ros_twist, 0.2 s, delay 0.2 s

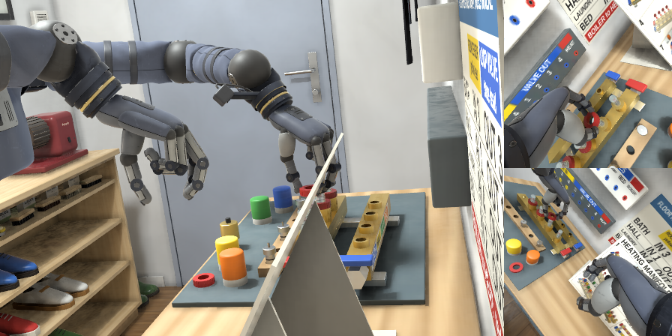R 458 -220 214, 0 1 -100, 98 20 0, 40, tips 15 19 124, 24 74 125, 7 74 125, -10 40 66, -22 39 59. L 628 25 139, 0 0 -100, -86 50 0, 27, tips 16 -24 125, 24 -65 126, 6 -66 125, -10 -43 56, -22 -41 51. Base. Camera 688 -990 399, -15 97 -21, 98 12 -14

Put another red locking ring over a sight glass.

right_twist: {linear: {x: 0.000, y: 0.000, z: 0.000}, angular: {x: 0.00, y: 0.00, z: 0.00}}
right_gripper: {position: 0.040}
right_thumb: {thumb_x: 0.000, thumb_y: 0.000, thumb_z: 0.000}
right_index: {index_x: 0.000, index_y: 0.000, index_z: 0.000}
right_middle: {middle_x: 0.000, middle_y: 0.000, middle_z: 0.000}
right_ring: {ring_x: 0.000, ring_y: 0.000, ring_z: 0.000}
right_little: {little_x: 0.000, little_y: 0.000, little_z: 0.000}
left_twist: {linear: {x: 0.001, y: -0.004, z: -0.030}, angular: {x: -0.05, y: -0.08, z: 0.00}}
left_gripper: {position: 0.012}
left_thumb: {thumb_x: 0.000, thumb_y: 0.000, thumb_z: 0.000}
left_index: {index_x: 0.000, index_y: 0.000, index_z: 0.000}
left_middle: {middle_x: 0.000, middle_y: 0.000, middle_z: 0.000}
left_ring: {ring_x: 0.000, ring_y: 0.000, ring_z: 0.000}
left_little: {little_x: 0.000, little_y: 0.000, little_z: 0.000}
cmd_vel: {linear: {x: 0.000, y: 0.000}, angular: {z: 0.00}}
